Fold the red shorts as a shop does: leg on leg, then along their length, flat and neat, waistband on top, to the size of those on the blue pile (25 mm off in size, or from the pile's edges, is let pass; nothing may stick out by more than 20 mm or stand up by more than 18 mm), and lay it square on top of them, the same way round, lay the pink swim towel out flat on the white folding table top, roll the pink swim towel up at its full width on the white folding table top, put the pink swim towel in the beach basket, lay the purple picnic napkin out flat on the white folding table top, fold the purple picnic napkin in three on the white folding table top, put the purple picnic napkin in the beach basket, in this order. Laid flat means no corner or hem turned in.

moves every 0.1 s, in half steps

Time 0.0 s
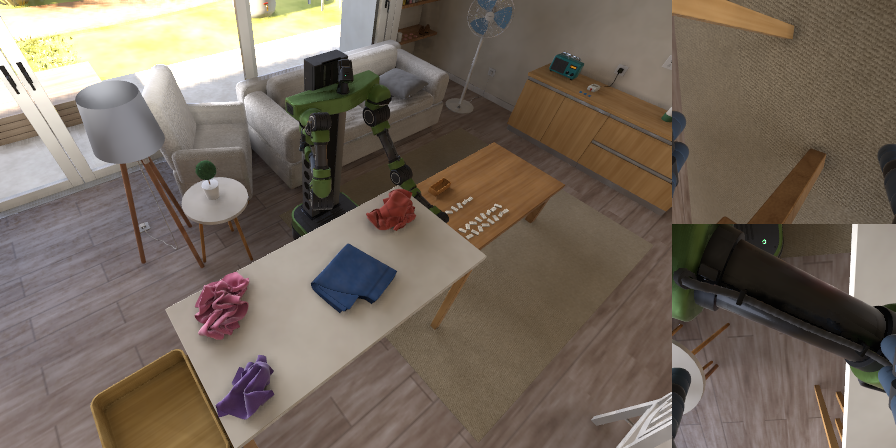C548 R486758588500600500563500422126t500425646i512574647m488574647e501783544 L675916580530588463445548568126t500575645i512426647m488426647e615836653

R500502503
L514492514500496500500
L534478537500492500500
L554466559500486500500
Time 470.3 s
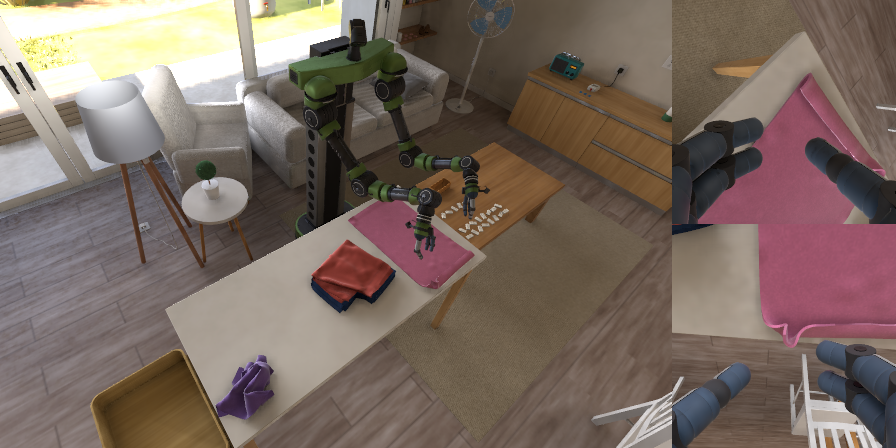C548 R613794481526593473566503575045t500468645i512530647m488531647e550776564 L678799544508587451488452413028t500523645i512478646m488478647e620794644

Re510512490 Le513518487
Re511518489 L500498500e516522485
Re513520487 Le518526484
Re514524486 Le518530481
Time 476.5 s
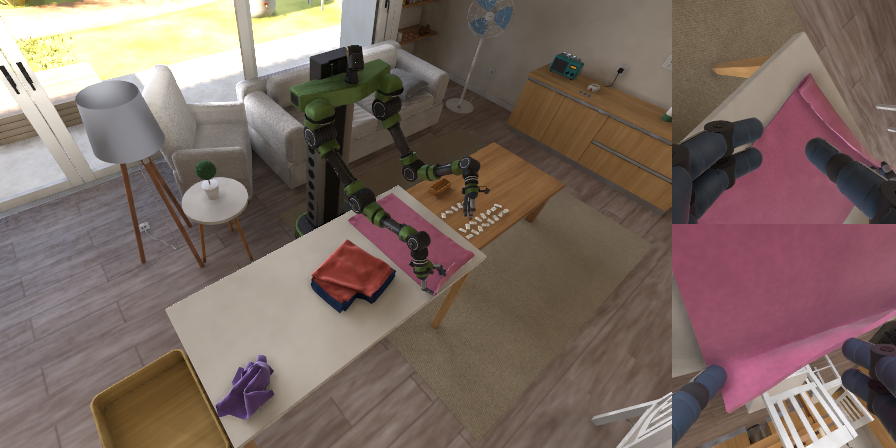C548 R631827465567574492552462577079t500451645i512548647m488548647e548789550 L678799543508587451488452413028t500523645i512478646m488478647e627812636

hold
hold
hold
hold
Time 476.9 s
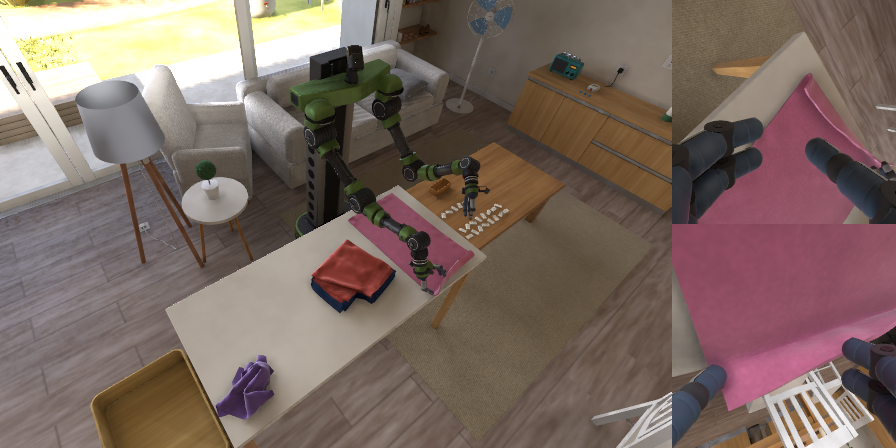C548 R631827465567574492552462577079t500451645i512548647m488548647e548789550 L678799543508587451488452413028t500523645i512478646m488478647e627812636

L473518501507502502500t500506500i500494500m500494500
L446538499515502506500t500511500i500489500m500489500
L425554498521502507500
L416558497523500507500i500494500
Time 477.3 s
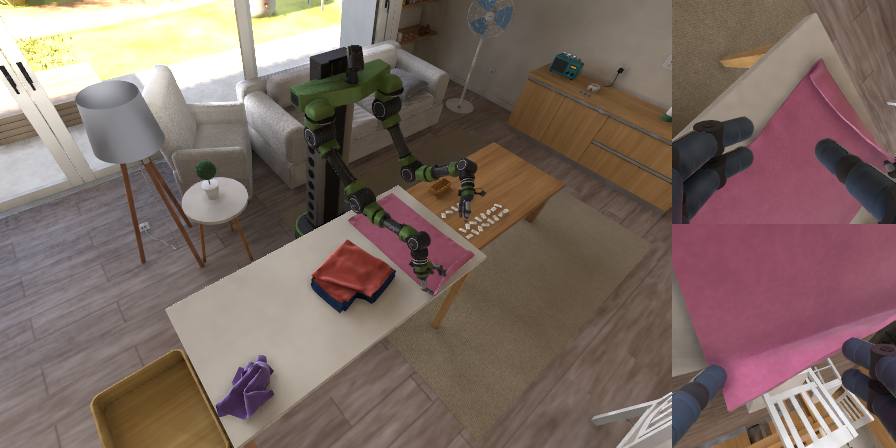C548 R631827465567574492552462577079t500451645i512548647m488548647e548789550 L672804543506589456488457411045t500532646i512469646m488470647e624814636

L415562499525500506500
L413560497526500507500
L415562499526502507500
L413562497525502509500
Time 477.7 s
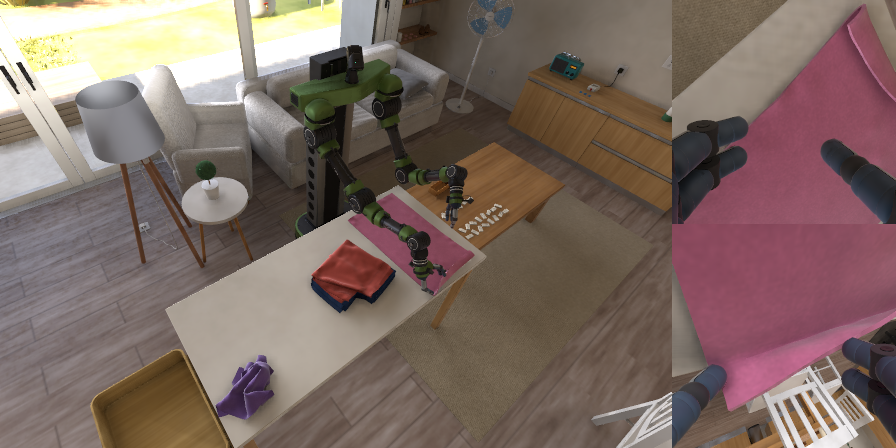C548 R631827465567574492552462577079t500451645i512548647m488548647e548789550 L658814543502595469489469406050t500534645i512467646m488467647e617817635

L413562497523502507500
L418558496523500507500
L439548497517500505500
L463536499510500503500
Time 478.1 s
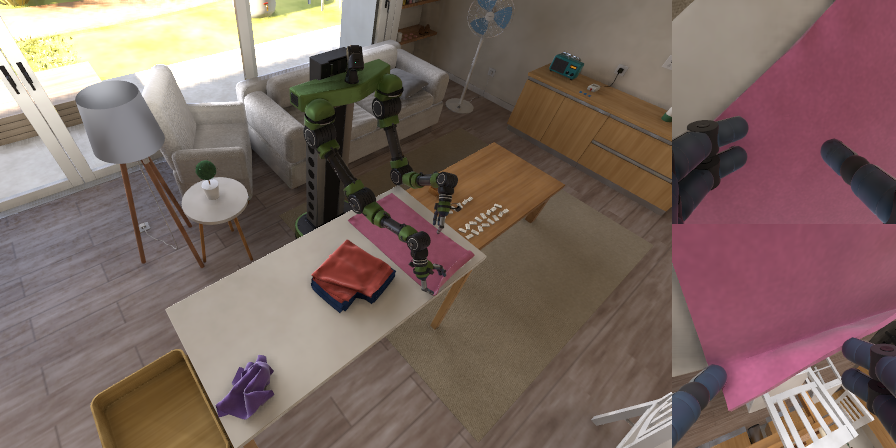C548 R631827465567574492552462577079t500451645i512548647m488548647e548789550 L645823542498598481490481402050t500534645i512467646m488467647e610819634

L480528500
L488526501
L490524500
L490524500
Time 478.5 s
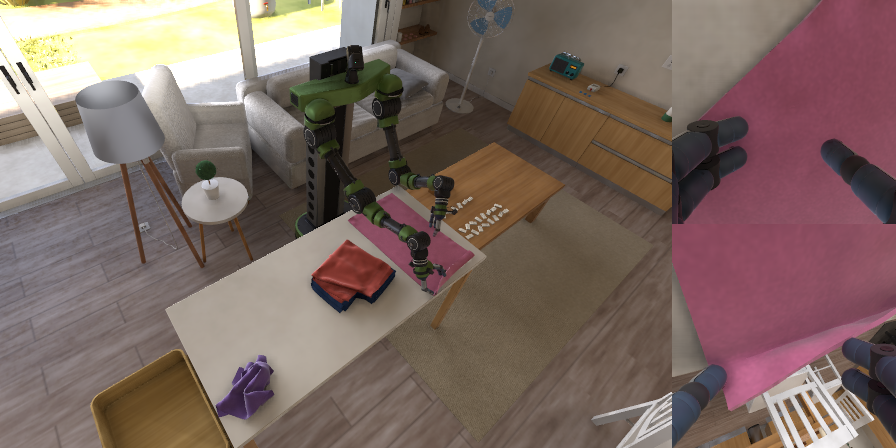C548 R631827465567574492552462577079t500451645i512548647m488548647e548789550 L642827542498598483490483402050t500534645i512467646m488467647e608820635

L490524500
L493522501
L496516501
L497510502
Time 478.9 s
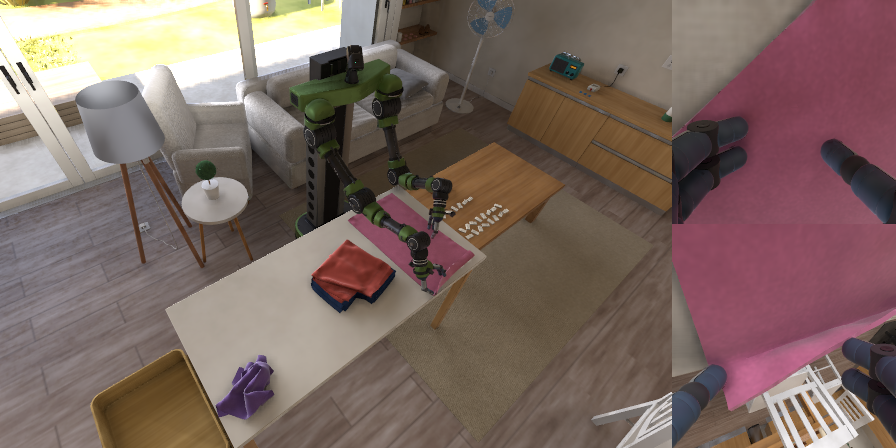C548 R631827465567574492552462577079t500451645i512548647m488548647e548789550 L641831542498598483490483402050t500534645i512467646m488467647e607821636

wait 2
L498502501
hold
R504500505
R515500506 Li500499501
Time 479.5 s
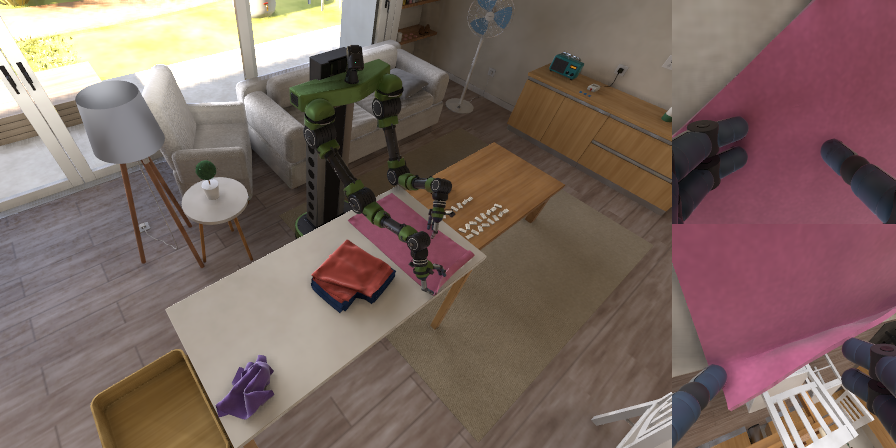C548 R631827465567574492552462577079t500451645i512548647m488548647e548789550 L641831542498598483489483402050t500534645i512468646m488467647e607821636

R525498509 Lm500499500
R530498509
R533500512 Li500499500
R532500518
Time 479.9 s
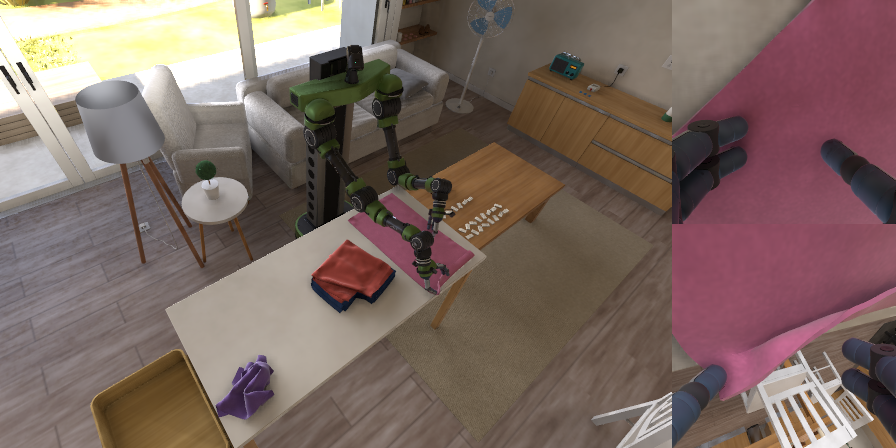C548 R635827466567574492552462577079t500451645i512548647m488548647e551786549 L641831542498598483489483402050t500534645i512467647m488467647e607821636

R531500524
R529500528
R529498528
R529498528
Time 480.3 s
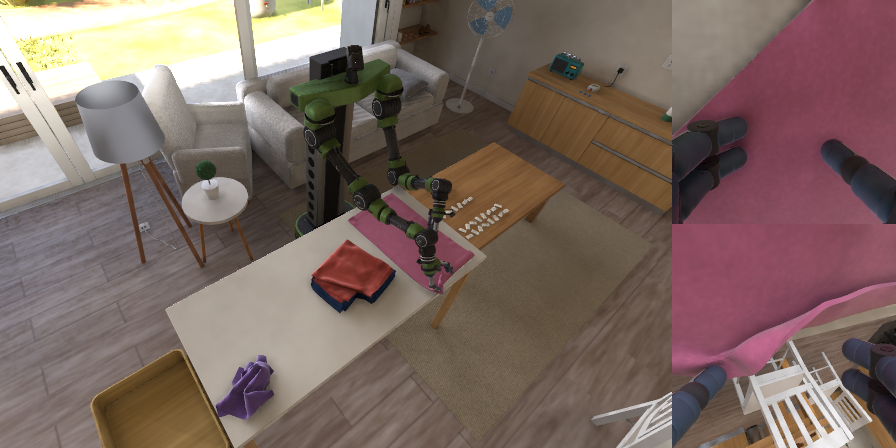C548 R640827469567574492552462577079t500451645i512548647m488548647e553785551 L641831542498598483489483402050t500534645i512467647m488467647e607821636

R529500528
R531500529
R531500529
R531500529
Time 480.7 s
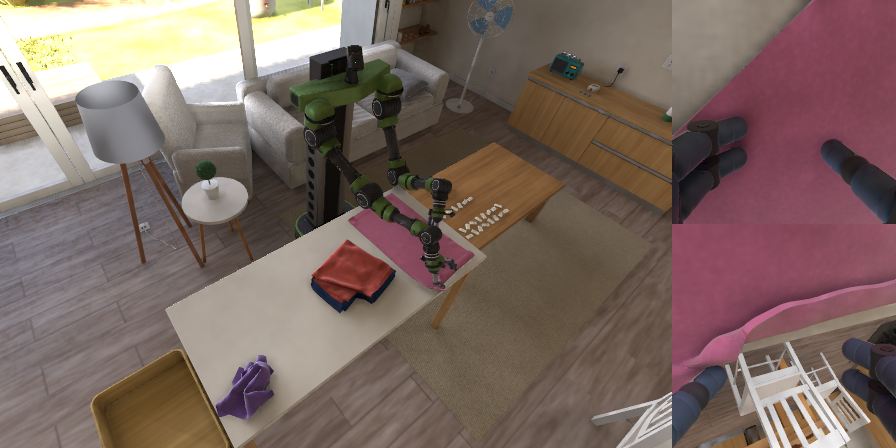C548 R645827473567574492552462577079t500451645i512548647m488548647e556784553 L641831542498598483489483402050t500534645i512467647m488467647e607821636

R528500529 Lm500499499
R529500530
R529500530
R530500532 Lm500499500
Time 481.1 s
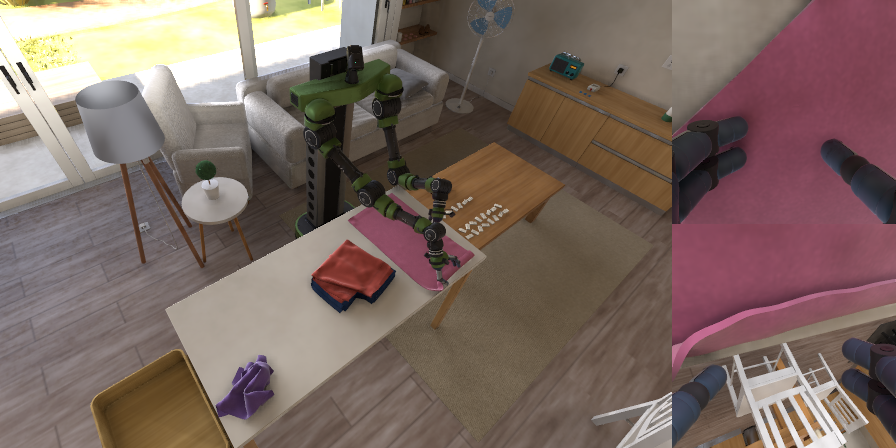C548 R650827477567574491552462577079t500451645i512548647m488548647e559783555 L641831542498598483489483402050t500534645i512467647m488467646e607821636

R530500532 Li500498500m500500501
R530498532
R530498532
R530500532
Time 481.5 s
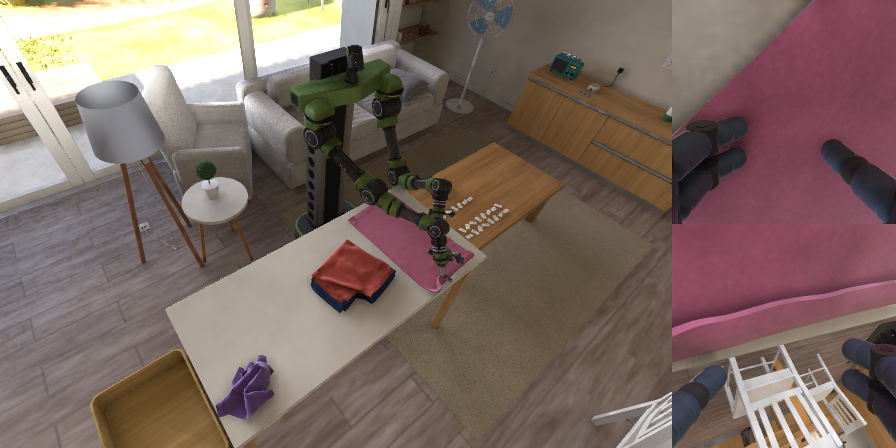C548 R656826483567574491552462577079t500451645i512548647m488548647e561781557 L641831542498598483490483402050t500534645i512467646m488467646e607821636

R532500534
R530500532
R528500532
R526500530
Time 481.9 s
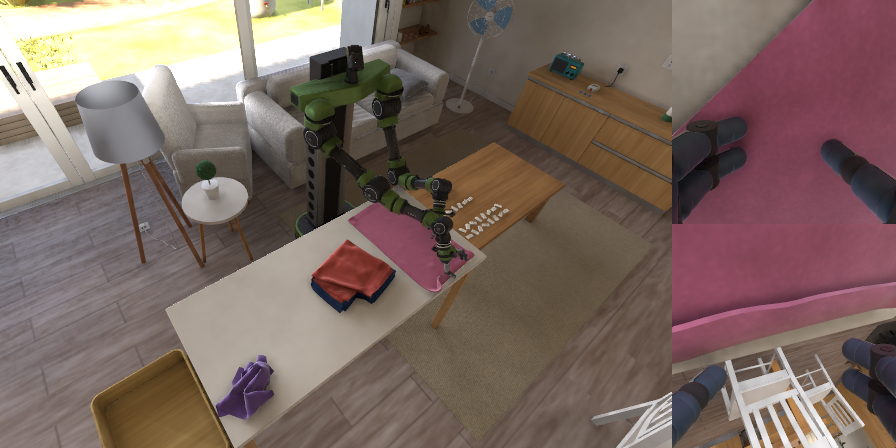C548 R661826488567574492552462577079t500451645i512548647m488548647e564779559 L641831542498598483490483402050t500534645i512467646m488467647e607821636

R522500528
R522502528
R522500528
R522500528
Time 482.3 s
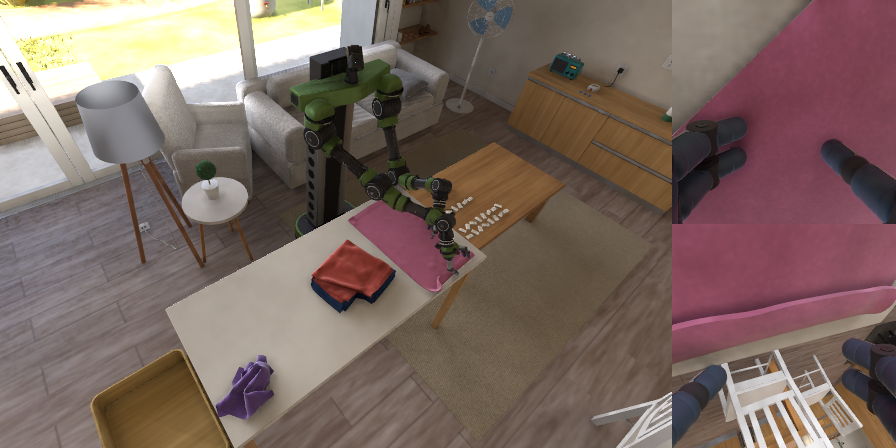C548 R665827492567574492552462577079t500451645i512548647m488548647e567777561 L641831542498598483490483402050t500534645i512467646m488467647e607821636

R521498527
R521498529
R517500525
hold
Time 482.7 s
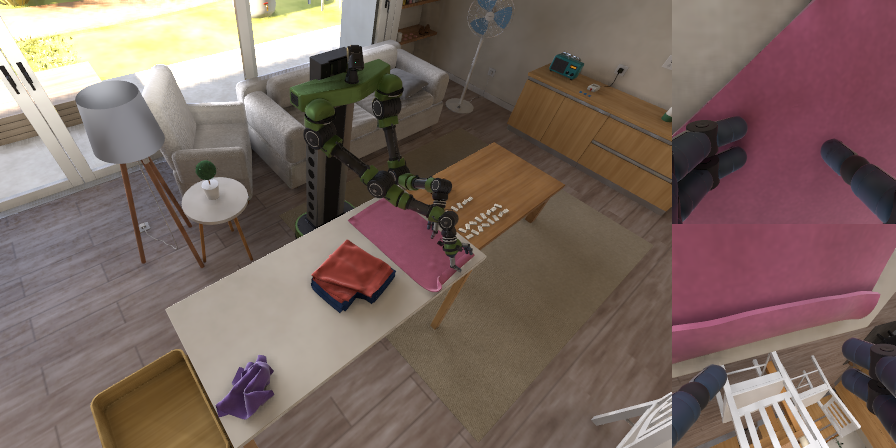C548 R669826496567574491552462577079t500451645i512548647m488548647e569775563 L641831542498598483490483402050t500534645i512467646m488467647e607821636

hold
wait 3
Li500499501
R497498502
hold
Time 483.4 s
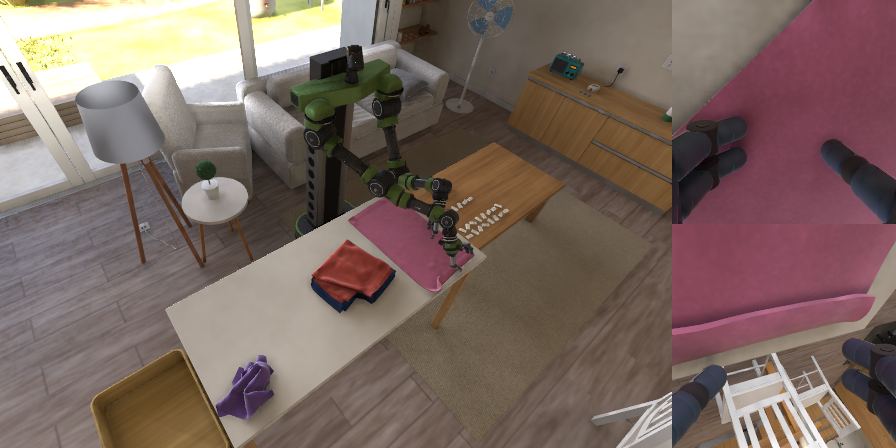C548 R669826497567574492552462577079t500451645i512548647m488548647e570774563 L641831542498598483490483402050t500534645i512467647m488467647e607821636

hold
Li500499500
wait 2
R497488500
R496474498
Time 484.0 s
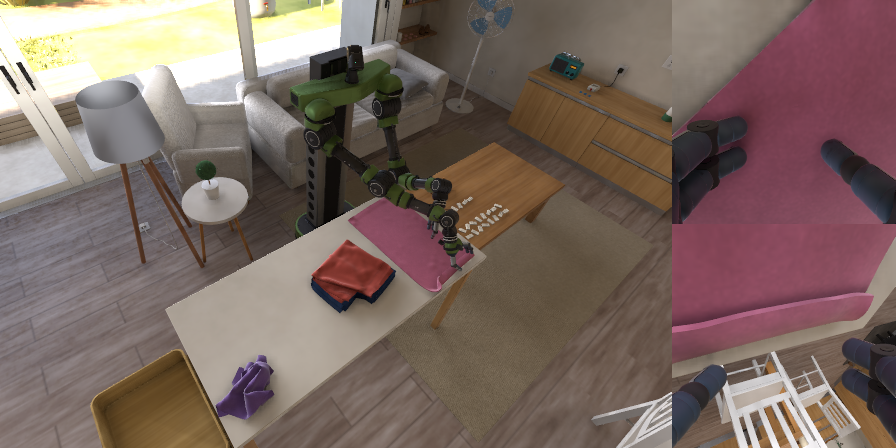C548 R669826496567574492552462577079t500451645i512548647m488548647e569774563 L641831542498598483490483402050t500534645i512467647m488467647e607821636

R493462495
R489462496
R472470494
R453478492
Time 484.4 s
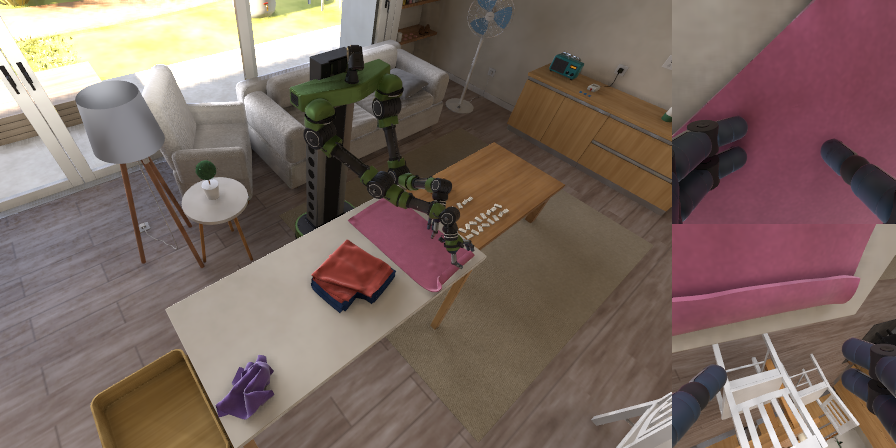C548 R667820495567574491552462577079t500451645i512548647m488548647e568776563 L641831542498598483490483402050t500534645i512467647m488467647e607821636

R436486490
R429490490 Li500499500
R428492493
R427494491
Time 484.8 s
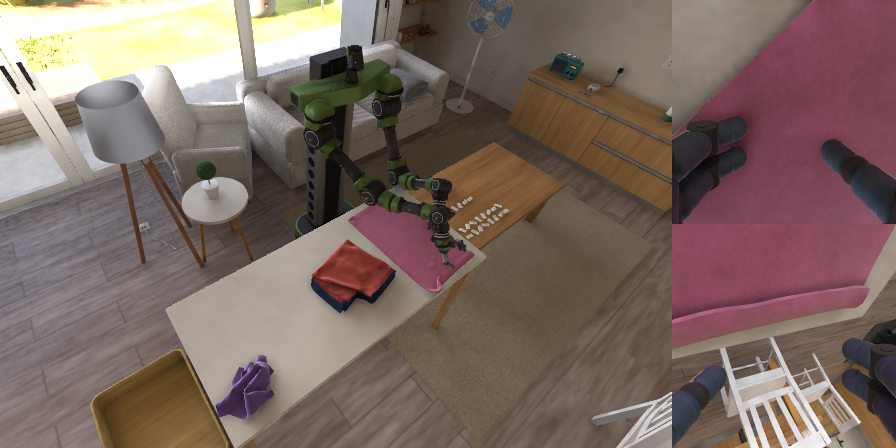C548 R656818493567574491552462577079t500451645i512548647m488548647e562789563 L641831542498598483490483402050t500534645i512467647m488467647e607821636

R429500490
R429510487
R428518486
R426520484
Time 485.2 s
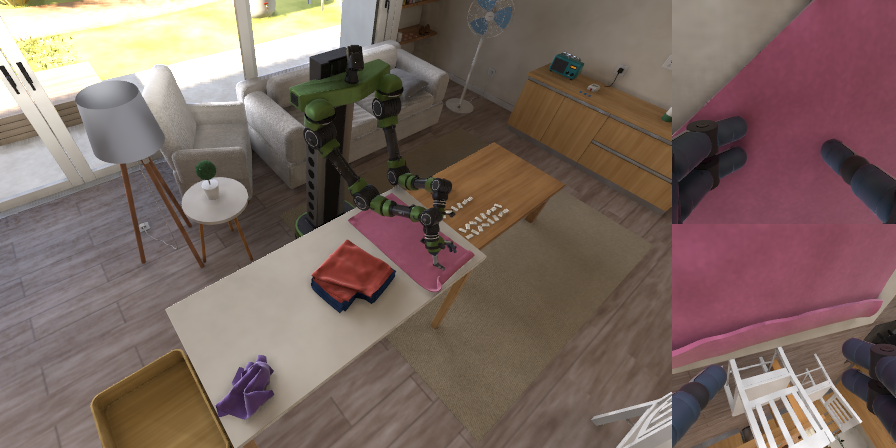C548 R646819492567574491552462577079t500451645i512548647m488548647e555798563 L641831542498598483490483402050t500534645i512467647m488467647e607821636

R426522484
R432522485
R450526486
R472526487
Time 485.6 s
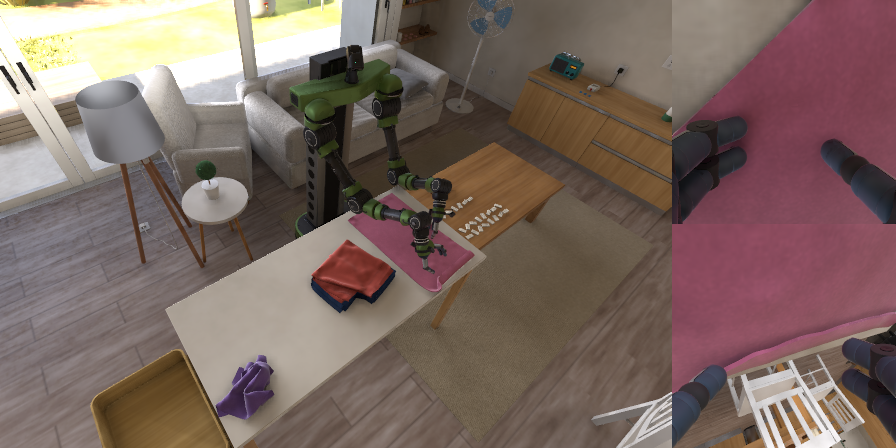C548 R635823489567574491552462577079t500451645i512548647m488548647e548804564 L641831542498598483489483402050t500534645i512467647m488467647e607821636

R489528489
R495526491
R498520494
R499512498
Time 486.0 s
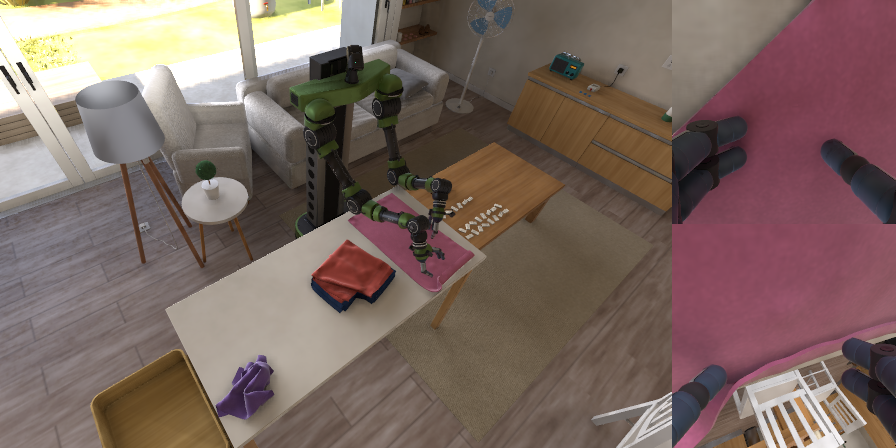C548 R634826487567574492552462577079t500451645i512548647m488548647e547805563 L641831542498598483489483402050t500534645i512467647m488467647e607821636

hold
Li500500499
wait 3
Li500500501
hold
hold
R505502493
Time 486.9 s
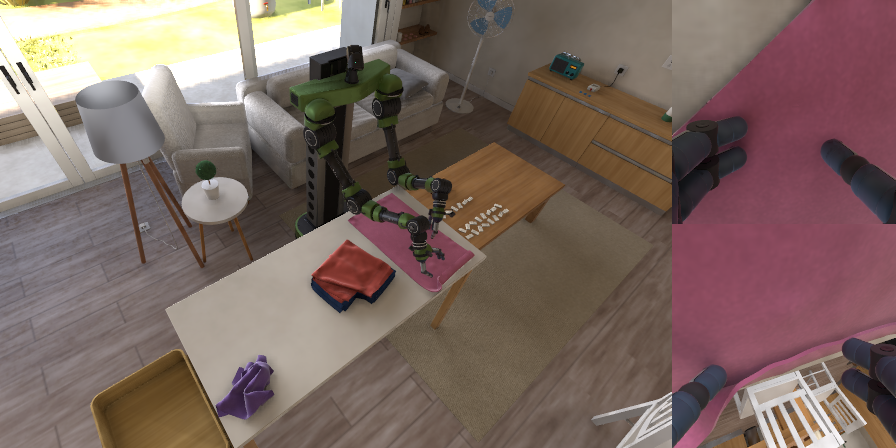C548 R634827487567574492552462577079t500451645i512548647m488548647e546805563 L641831542498598483489483402050t500534645i512467647m488467647e607821636

R509502488
R512502483
R514502482
R514500482
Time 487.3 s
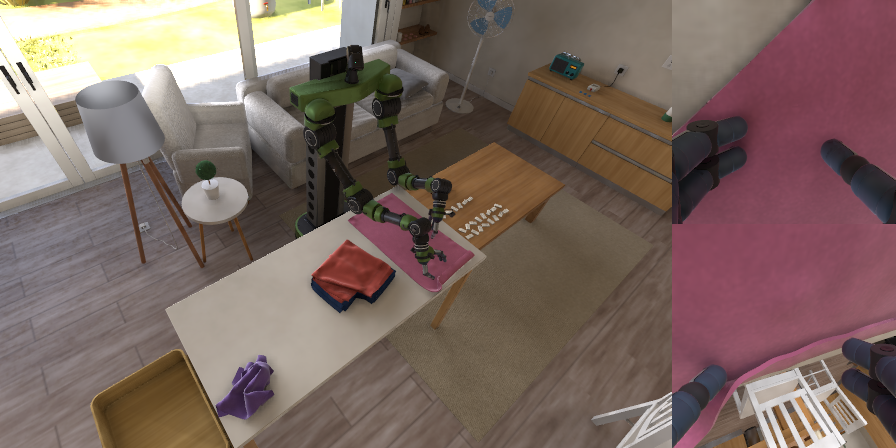C548 R636827485567574492552462577079t500451645i512548647m488548647e548803562 L641831542498598483490483402050t500534645i512467647m488467647e607821636

R514500482
R514500482
R513502484
R515500493
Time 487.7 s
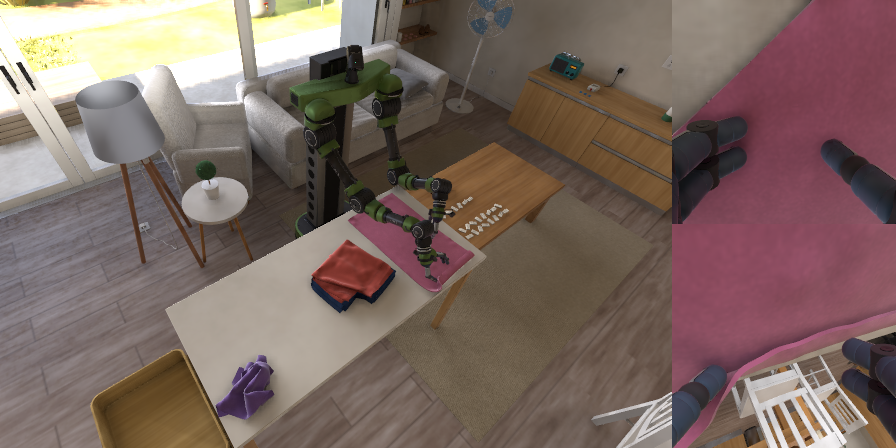C548 R638827481567574492552462577079t500451645i512548647m488548647e550799559 L641831542498598483490483402050t500534645i512467647m488467647e607821636

R515500503
R517500512
R518500516
R519500518
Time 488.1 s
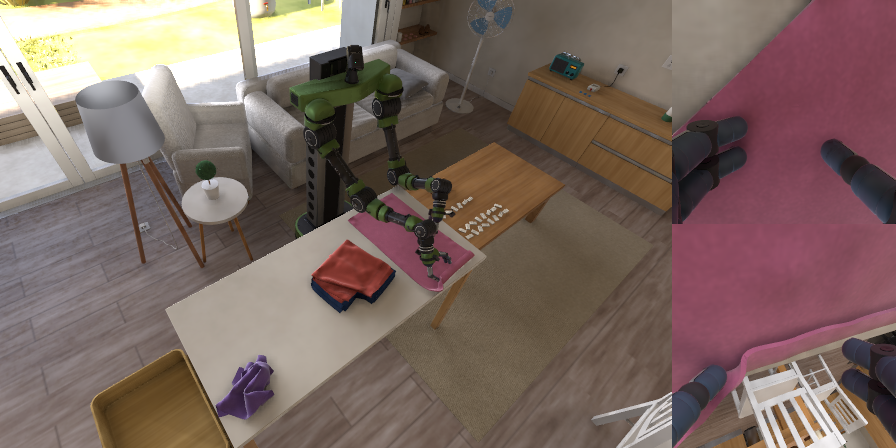C548 R641827482567574492552462577079t500451645i512548647m488548647e551797559 L641831542498598483489483402050t500534645i512467647m488467647e607821636

R519500518
R518500516
R518500516
R519500518
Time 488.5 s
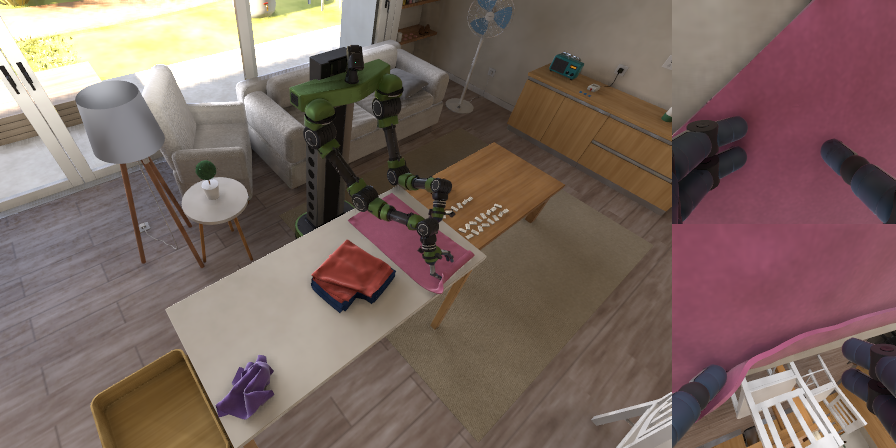C548 R644827485567574491552462577079t500451645i512548647m488548647e553797561 L641831542498598483490483402050t500534645i512467647m488467647e607821636

R520500519
R520500519
R520500519
R520500519
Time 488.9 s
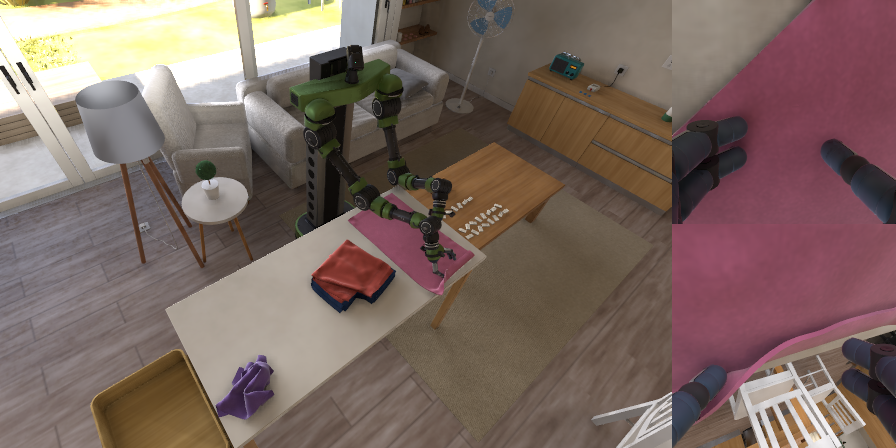C548 R647827487567574492552462577079t500451645i512548647m488548647e555796562 L641831542498598483490483402050t500534645i512467647m488467647e607821636

R522500521
R522498521
R520498519
R520498519
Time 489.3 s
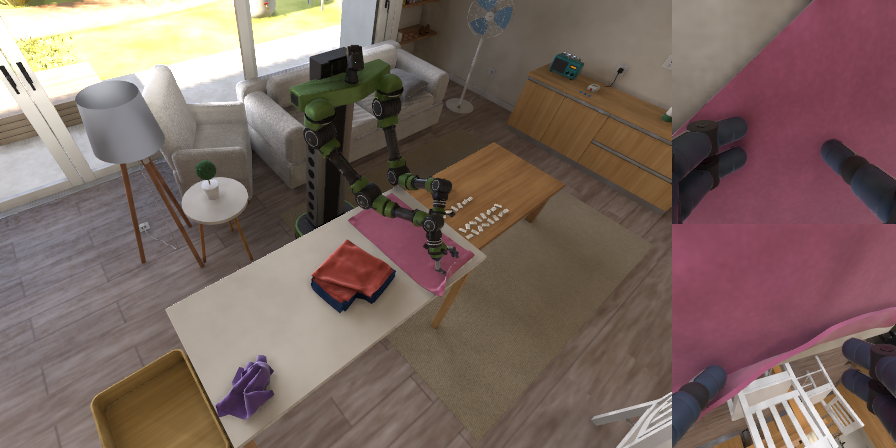C548 R651827491567574491552462577079t500451645i512548647m488548647e557795563 L641831542498598483490483402050t500534645i512467647m488467647e607821636

R519500521
R519500521
R519500521
R514500514
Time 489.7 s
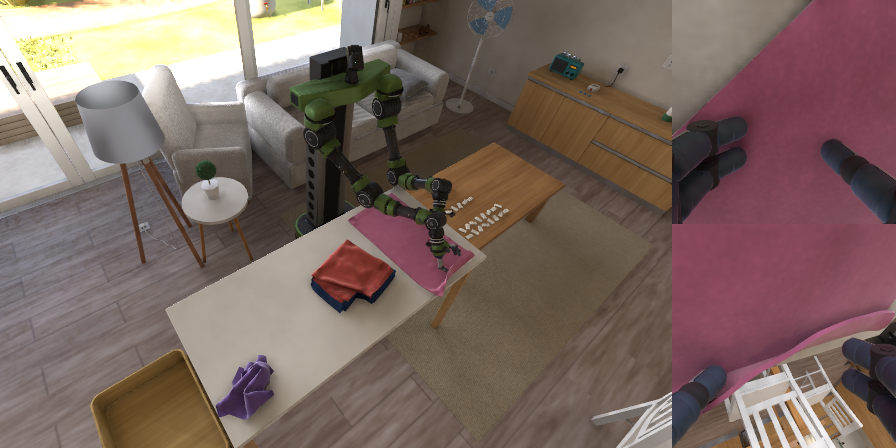C548 R655827494567574492552462577079t500451645i512548647m488548647e558794564 L641831542498598483490483402050t500534645i512467647m488467647e607821636

hold
hold
hold
hold
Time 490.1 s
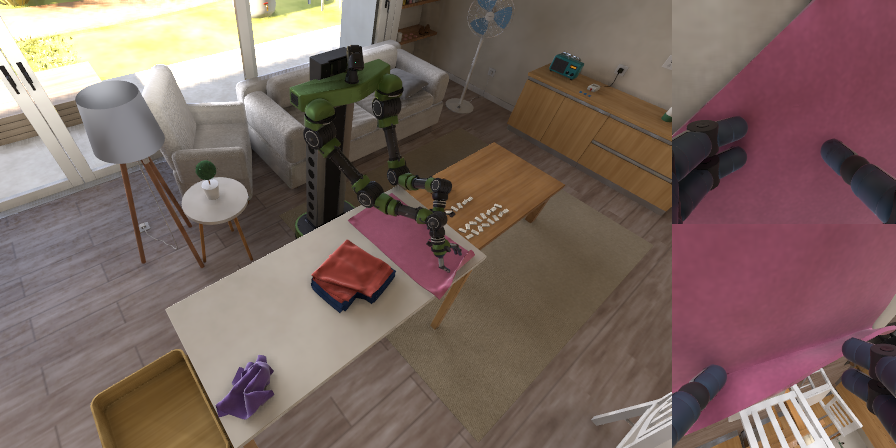C548 R655827494567574491552462577079t500451645i512548647m488548647e559793565 L641831542498598483490483402050t500534645i512467647m488467647e607821636

hold
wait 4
R498500501 Lm500499500
hold
R498494501 L498496501
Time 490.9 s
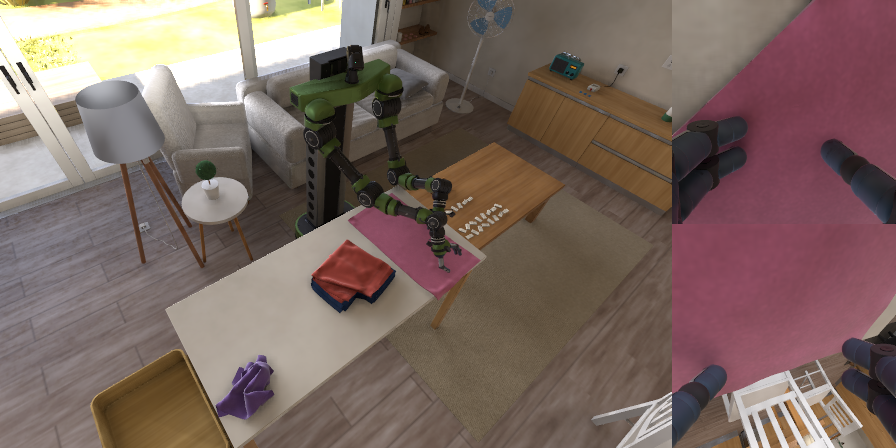C548 R655827494567574492552462577079t500451645i512548647m488548647e559793565 L641831542498598483490483402050t500534645i512467647m488467647e607821636

R498484501e505480496 L498486501e505484493
R498470501e505466496 L498472501e505468493
R498456501e505448496 L498458501e503452495
R498444501e505438496 L500444503m500501500e505442493
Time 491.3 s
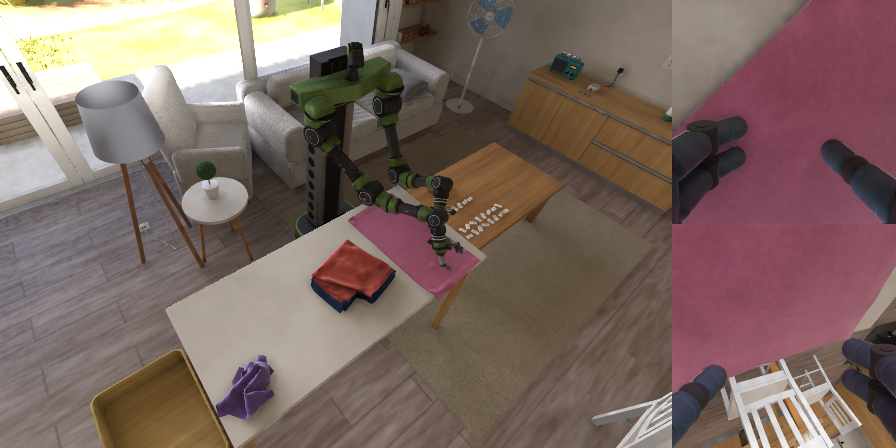C548 R655822494567574492552462577079t500451645i512548647m488548647e559790565 L641826542498598483490483402050t500534645i512467647m488466647e607818636

R498434501e505434496 L500434503e505436491
R500434503e505434496 L501432502e507436489
R500438503e505434496 L500438500e505438491
R500442503e505436496 L498442501e505438493
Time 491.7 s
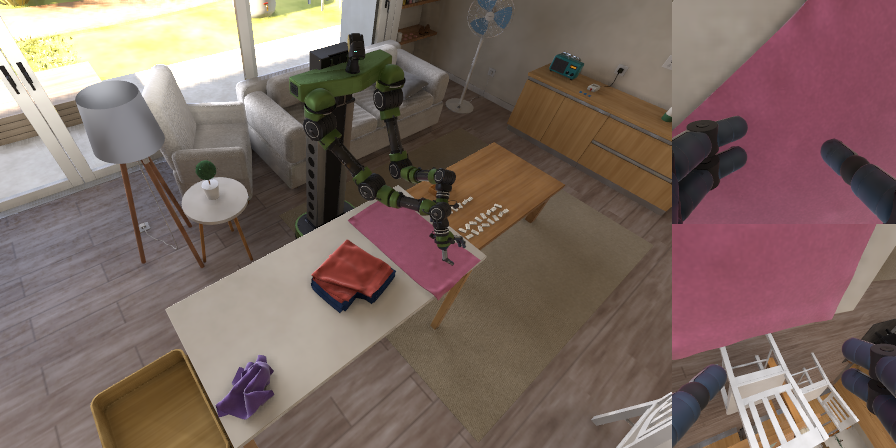C548 R655811494567574492552462577079t500451645i512548647m488548647e559781564 L641816542498598483490483402050t500534645i512467647m488467647e607809635

R498442501e505436496 L498444501e503438495
R498446501e502436496 L498446501e503440495
R498444501e502436496 L498446501e503440495
R498444501e502436496 L498446501e503440495
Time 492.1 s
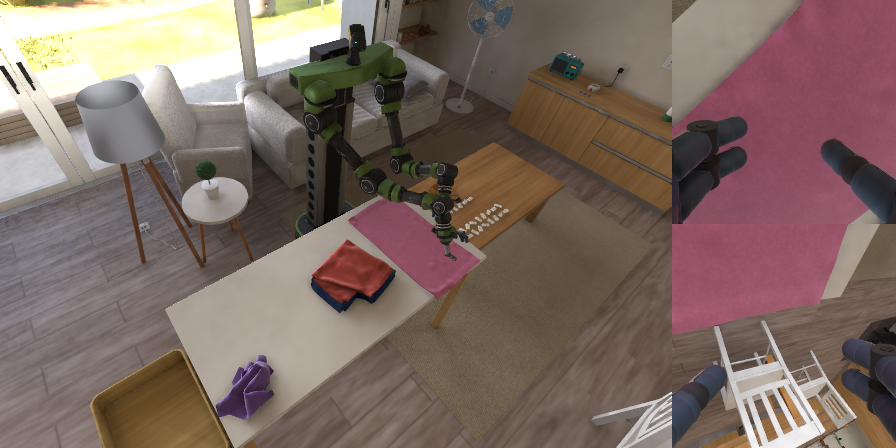C548 R655802494567574492552462577079t500451645i512548647m488548647e559772564 L641806542498598483490483402050t500534645i512467647m488467647e607800635

R498446501e503436498 L498448501e503440495
R497446502e503436498 L498446501e503440495
R497444502e503436498 L498444501e503438495
R497444502e503434498 L498444501e503438495
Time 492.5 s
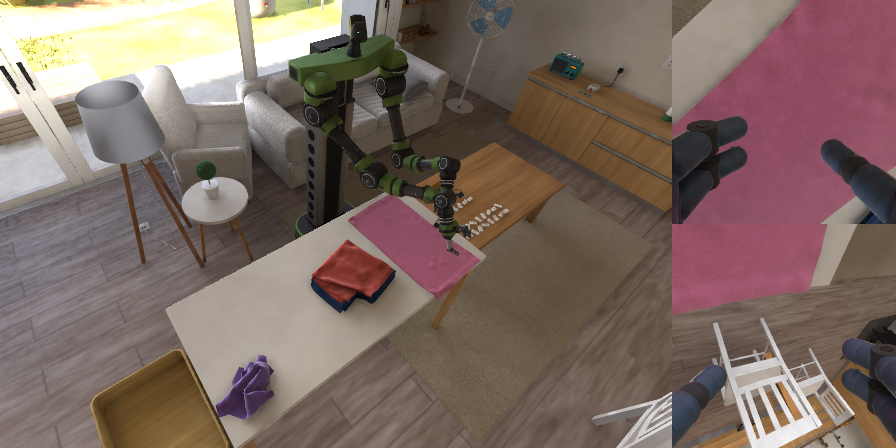C548 R655793494567574492552462577079t500451645i512548647m488548647e559763565 L641797542498598483490483402050t500534645i512467647m488467647e607790635

R498444501e505432496 L500444503e503438495
R500444503e505434496 L500444503e503438495
R500444503e505434496 L500444503e503438495
R500444503e505434496 L498444501e503438495
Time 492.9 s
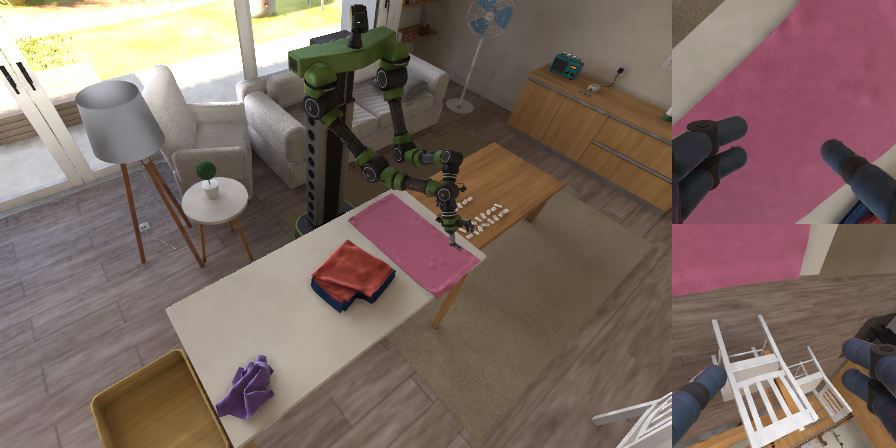C548 R655784494567574492552462577079t500451645i512548647m488548647e559753565 L641788542498598483490483402050t500534645i512467647m488467647e607781635

R498448501e503436498 L498448501e503438495
R498458501e502440496 L498458501e502444499
R497470502 L498472501
hold
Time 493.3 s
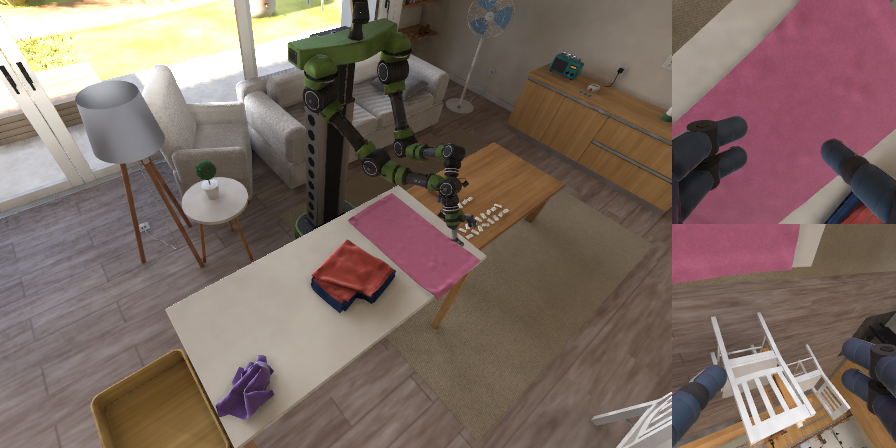C548 R655777494567574492552462577079t500451645i512548647m488548647e559745565 L641782542498598483490482402050t500534645i512467647m488467647e607773636

hold
hold
hold
B495499500
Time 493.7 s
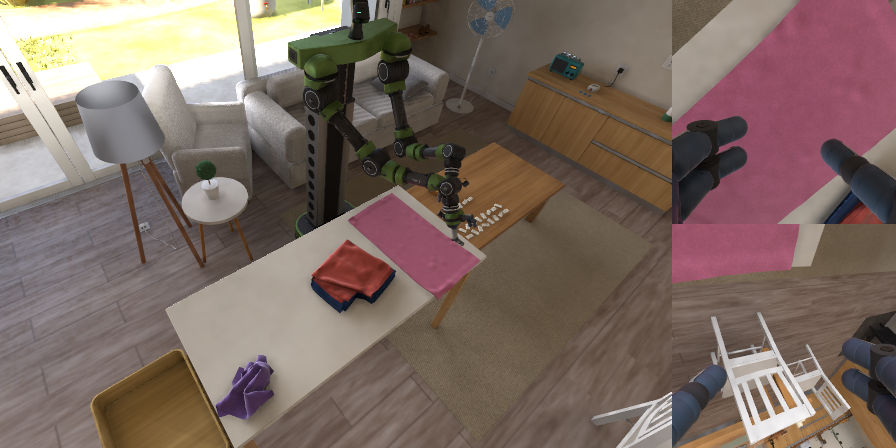C548 R655777494567574492552462577079t500451645i512548647m488548647e559745565 L641781542498598483490483402050t500534645i512467647m488467647e607772636

B482498500
B466496500
R492492509 B453494500
B445492500
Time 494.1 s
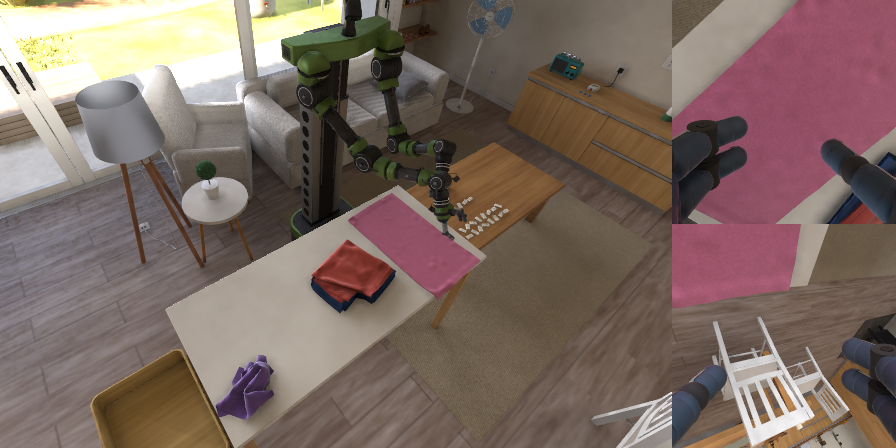C548 R644777505567574492552462577079t500451645i512548647m488548647e550745573 L629781552498598483489483402050t500534645i512467647m488467647e598773644

B443492500
B447494500
B457496501
B471499501
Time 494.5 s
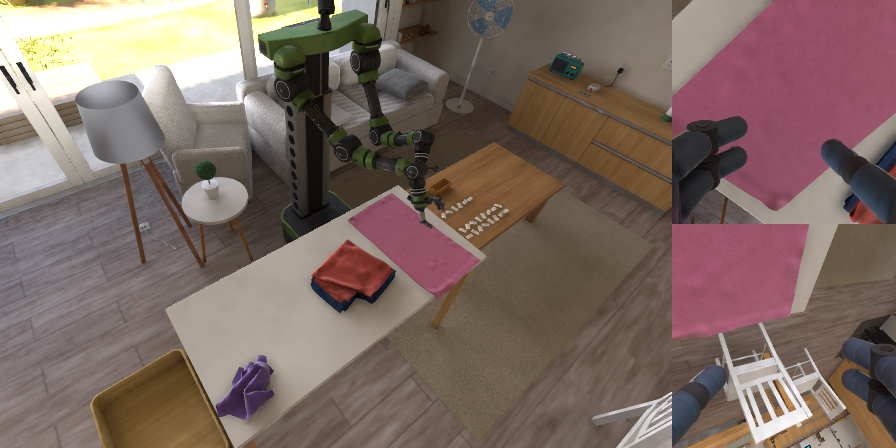C548 R625776518568573491551461577079t500451645i512548647m488548647e534743588 L610780565499598483489483402050t500534645i512467647m488467647e582772659

B487502501
hold
hold
hold
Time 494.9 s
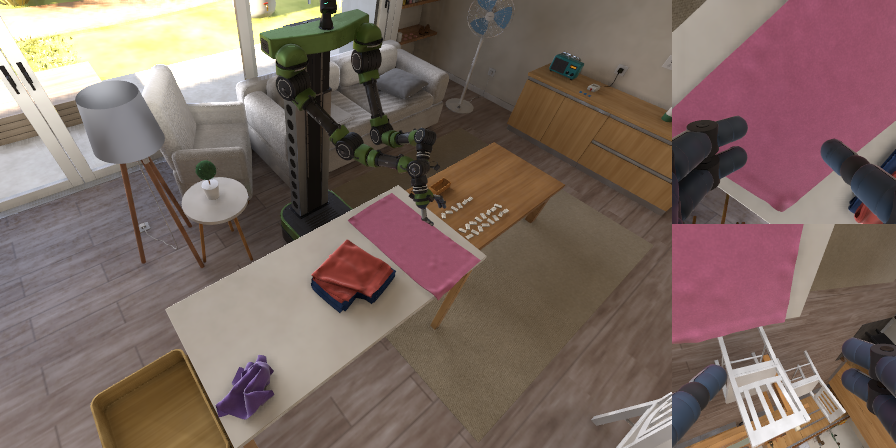C548 R628777520567574491552462577079t500451645i512548647m488548647e534742591 L614781568498598482490482402050t500534645i512467647m488467647e581772663

hold
hold
hold
hold
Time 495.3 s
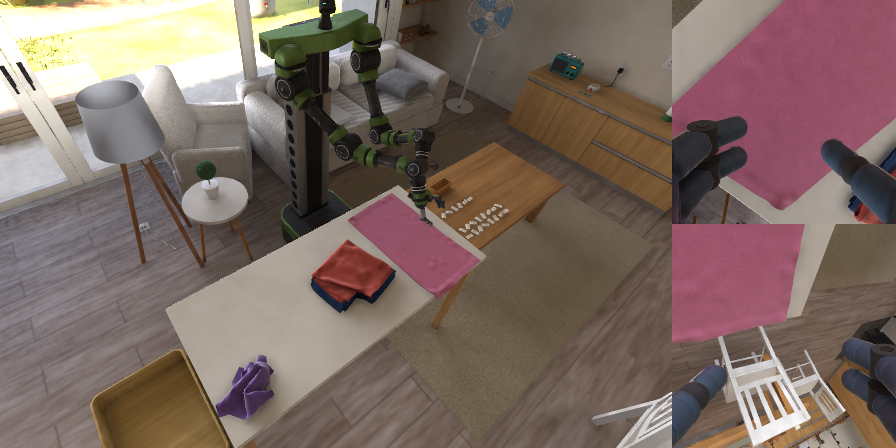C548 R627776520567574491552462577079t500451645i512548647m488548647e533742591 L612781568498598483489482402050t500534645i512467647m488467647e581772662

hold
hold
hold
hold
R480514513496488508500t500508500i500493500m500493500 L495514509503498500500t500495500i500505500m500505500
